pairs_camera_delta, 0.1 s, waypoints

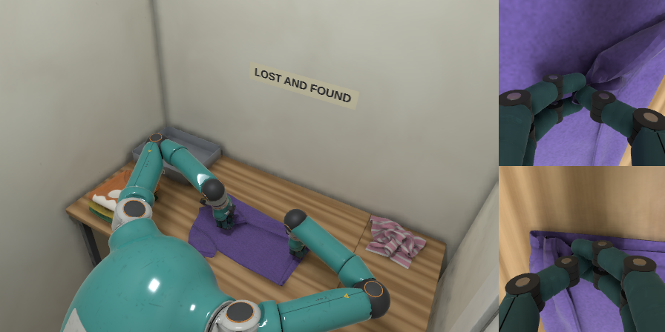R 180 289 1337, 18 54 82, -55 75 -38, 0, tips 0 1 143, 12 0 145, -12 0 145. L -72 202 1413, 18 54 82, 40 -80 44, 0, tips 0 3 141, 12 -5 144, -12 -5 144. Base. Camera 1885, 4 -78 -63

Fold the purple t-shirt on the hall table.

R: grip=+1 thumb thumb_x=+0 thumb_y=-6 thumb_z=+3 index index_x=+0 index_y=+4 index_z=+2 middle middle_x=+0 middle_y=+4 middle_z=+2 | L: position x=+0 y=+3 z=+0 rotation rx=-1.4 ry=-0.2 rz=+1.4 thumb thumb_x=+0 thumb_y=-16 thumb_z=-10 index index_x=+0 index_y=+14 index_z=-8 middle middle_x=+0 middle_y=+15 middle_z=-7 | base forward=+0 left=+0 turn_left=+0.0
